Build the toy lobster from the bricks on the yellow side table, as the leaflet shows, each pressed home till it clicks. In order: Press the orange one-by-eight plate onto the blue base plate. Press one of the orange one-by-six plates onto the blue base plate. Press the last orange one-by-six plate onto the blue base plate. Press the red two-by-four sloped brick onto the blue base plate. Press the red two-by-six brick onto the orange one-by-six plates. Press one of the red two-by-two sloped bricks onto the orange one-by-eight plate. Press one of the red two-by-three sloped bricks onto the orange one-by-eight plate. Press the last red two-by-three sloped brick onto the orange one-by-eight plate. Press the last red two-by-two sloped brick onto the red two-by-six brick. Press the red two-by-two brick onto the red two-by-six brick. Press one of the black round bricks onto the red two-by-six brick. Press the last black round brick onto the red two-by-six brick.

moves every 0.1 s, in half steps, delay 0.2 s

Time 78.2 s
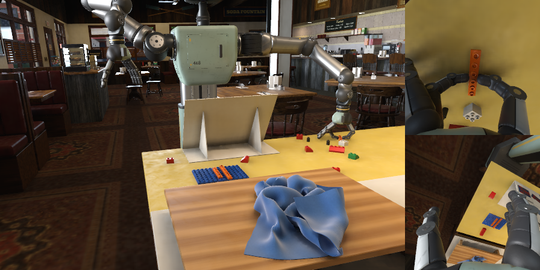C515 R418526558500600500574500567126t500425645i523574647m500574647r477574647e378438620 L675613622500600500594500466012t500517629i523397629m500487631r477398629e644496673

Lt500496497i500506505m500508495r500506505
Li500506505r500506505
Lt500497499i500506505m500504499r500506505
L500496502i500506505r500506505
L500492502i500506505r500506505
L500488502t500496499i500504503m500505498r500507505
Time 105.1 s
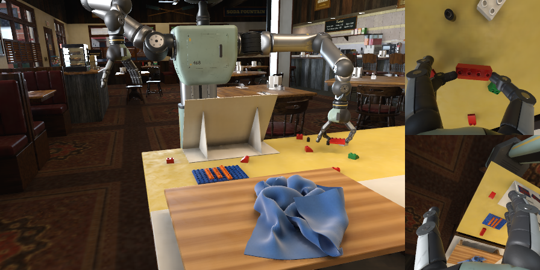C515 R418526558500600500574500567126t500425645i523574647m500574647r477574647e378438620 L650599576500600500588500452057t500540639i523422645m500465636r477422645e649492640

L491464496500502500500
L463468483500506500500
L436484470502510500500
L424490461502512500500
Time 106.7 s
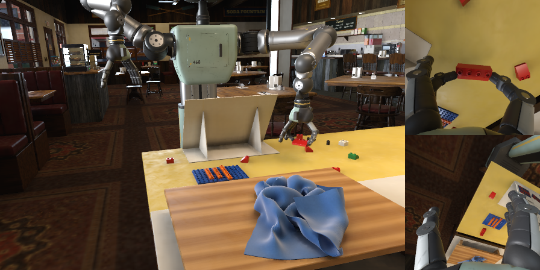C515 R418526558500600500574500567126t500425645i523574647m500574647r477574647e378437620 L596591547501600502569501427057t500540639i523422645m500465636r477422645e635488598

L419492463500512500500e445494433
L421494465500512500500
L421496467500514500500
L418500470502514500500
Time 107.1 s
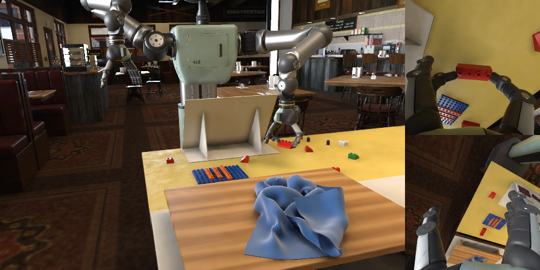C515 R418526558500600500574500567126t500425645i523574647m500574647r477574647e378437620 L578590539502600502562501421057t500540639i523422645m500465636r477422645e624487584

L417502474500512500500
L413504476500512500500e428492448
Re501500496 L415504476500514500500e420482448
L419502477500514500500
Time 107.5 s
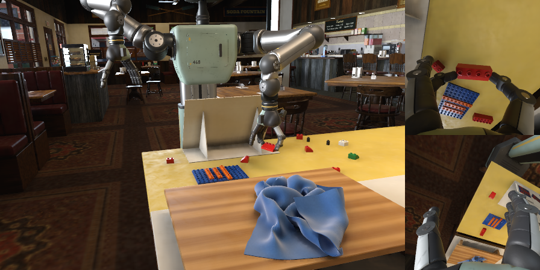C515 R418526558500600500574500567126t500425645i523574647m500574647r477574647e378438621 L559591532502600503554501416057t500540639i523422645m500465636r477422645e609487572

L419504479500512500500
L419508479500512500500
L415506476500514500500
L417506478500514500500
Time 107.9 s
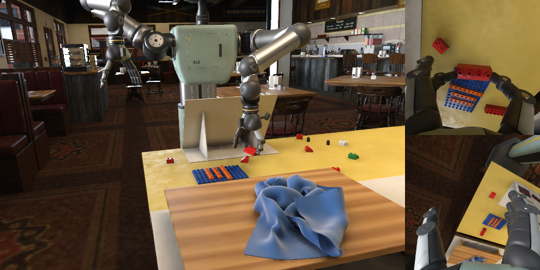C515 R418526558500600500574500567126t500425645i523574647m500574647r477574647e378438620 L541592527503600503545502411057t500540639i523422645m500465636r477422645e592487563

L417506478500512500500e413506476
L419506477500512500500
L419504477500514500500
L421504477500514500500
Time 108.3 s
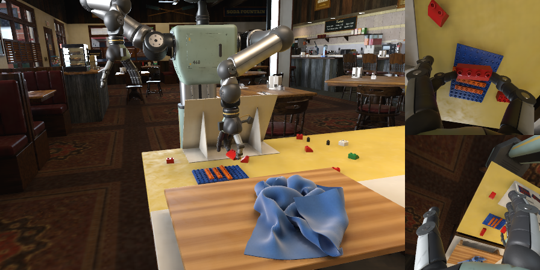C515 R418526558500600500574500567126t500425645i523574647m500574647r477574647e378437620 L523594522504600504536502407057t500540639i523422645m500465636r477422645e573489558

L419504477498512502500
L416506480498512502500
L422506483500512500500
L443508489500510500500
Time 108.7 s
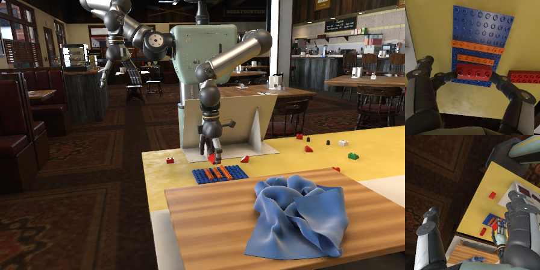C515 R418526558500600500574500567126t500425645i523574647m500574647r477574647e378437620 L505595516504600504527503404057t500540639i523422645m500465636r477422645e553493558

L467510494
L470506486493502505500e470548509
L479508492493502503500e477580514
L509520508502502498500e483574515
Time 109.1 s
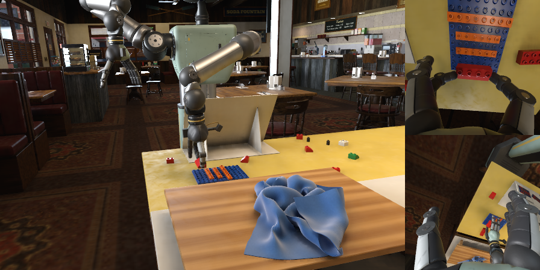C515 R418526558500600500574500567126t500425645i523574647m500574647r477574647e378437620 L493597513503600502522501402057t500540639i523422645m500465636r477422645e540499561

L514522513
hold
L501498504
hold
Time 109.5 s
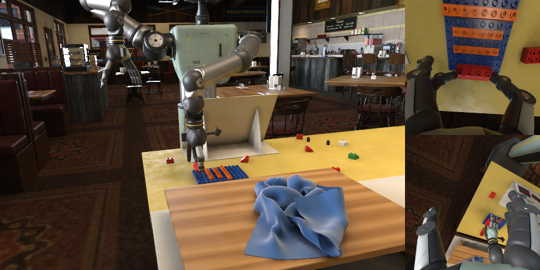C515 R418526558500600500574500567126t500425645i523574647m500574647r477574647e378437620 L494601514503600504521503402057t500540639i523422645m500465636r477422645e539509563

hold
hold
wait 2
L505498505
hold
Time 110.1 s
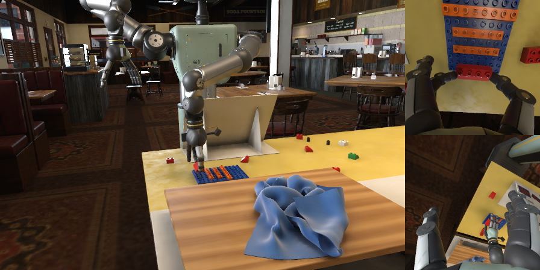C515 R418526558500600500574500567126t500425645i523574647m500574647r477574647e378437620 L495600514503600503521502402057t500540639i523422645m500465636r477422645e539509562

hold
hold
hold
L503496505500498498500 B501500498
L509496506 B502501495
